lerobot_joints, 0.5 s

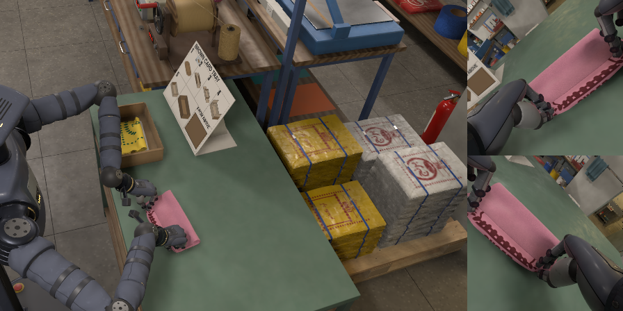R joints 73 53 -95 118 38 -53 60, 509 -151 856, 4 3 -100, 93 36 4, 0, tips 14 36 125, 25 50 126, 6 52 125, -10 40 61, -21 39 55. L joints 90 21 -116 119 38 -81 116, 467 35 856, 5 -2 -100, -100 -8 -5, 0, tips 15 -40 125, 23 -46 124, 7 -52 125, -10 -40 63, -21 -39 57. Torso joints 676. Base. Camera 245 -1033 2270, 31 62 -72, 93 -34 11
{"right_j1.pos": 73.3, "right_j2.pos": 53.4, "right_j3.pos": -95.3, "right_j4.pos": 117.6, "right_j5.pos": 38.5, "right_j6.pos": -53.0, "right_j7.pos": 60.5, "right_grip.pos": 0, "right_thumb_x.pos": 14.0, "right_thumb_y.pos": 35.7, "right_thumb_z.pos": 125.0, "right_index_x.pos": 24.9, "right_index_y.pos": 49.7, "right_index_z.pos": 125.6, "right_middle_x.pos": 6.3, "right_middle_y.pos": 51.7, "right_middle_z.pos": 124.9, "right_ring_x.pos": -9.7, "right_ring_y.pos": 40.1, "right_ring_z.pos": 60.8, "right_little_x.pos": -21.0, "right_little_y.pos": 39.5, "right_little_z.pos": 54.9, "left_j1.pos": 90.2, "left_j2.pos": 21.1, "left_j3.pos": -116.1, "left_j4.pos": 118.7, "left_j5.pos": 37.9, "left_j6.pos": -80.8, "left_j7.pos": 116.5, "left_grip.pos": 0, "left_thumb_x.pos": 14.7, "left_thumb_y.pos": -39.9, "left_thumb_z.pos": 124.9, "left_index_x.pos": 23.1, "left_index_y.pos": -46.1, "left_index_z.pos": 124.3, "left_middle_x.pos": 6.7, "left_middle_y.pos": -51.6, "left_middle_z.pos": 125.0, "left_ring_x.pos": -9.7, "left_ring_y.pos": -40.2, "left_ring_z.pos": 63.0, "left_little_x.pos": -20.9, "left_little_y.pos": -39.3, "left_little_z.pos": 56.5, "t1.pos": 676.2, "forward.pos": 0.0, "left.pos": 0.0, "turn_left.pos": 0.0}

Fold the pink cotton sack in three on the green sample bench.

{"right_j1.pos": 74.4, "right_j2.pos": 53.8, "right_j3.pos": -94.8, "right_j4.pos": 118.5, "right_j5.pos": 40.0, "right_j6.pos": -54.1, "right_j7.pos": 60.0, "right_grip.pos": 0, "right_thumb_x.pos": 18.0, "right_thumb_y.pos": 62.3, "right_thumb_z.pos": 114.0, "right_index_x.pos": 19.9, "right_index_y.pos": 36.7, "right_index_z.pos": 119.6, "right_middle_x.pos": 5.2, "right_middle_y.pos": 41.7, "right_middle_z.pos": 118.9, "right_ring_x.pos": -9.7, "right_ring_y.pos": 41.0, "right_ring_z.pos": 57.1, "right_little_x.pos": -21.2, "right_little_y.pos": 40.6, "right_little_z.pos": 52.3, "left_j1.pos": 91.1, "left_j2.pos": 21.7, "left_j3.pos": -115.1, "left_j4.pos": 119.6, "left_j5.pos": 39.4, "left_j6.pos": -81.4, "left_j7.pos": 115.8, "left_grip.pos": 0, "left_thumb_x.pos": 17.7, "left_thumb_y.pos": -64.6, "left_thumb_z.pos": 114.0, "left_index_x.pos": 20.3, "left_index_y.pos": -37.5, "left_index_z.pos": 119.5, "left_middle_x.pos": 5.6, "left_middle_y.pos": -40.5, "left_middle_z.pos": 119.0, "left_ring_x.pos": -9.6, "left_ring_y.pos": -40.7, "left_ring_z.pos": 57.7, "left_little_x.pos": -20.9, "left_little_y.pos": -40.1, "left_little_z.pos": 52.9, "t1.pos": 675.9, "forward.pos": 0.0, "left.pos": 0.0, "turn_left.pos": 0.0}
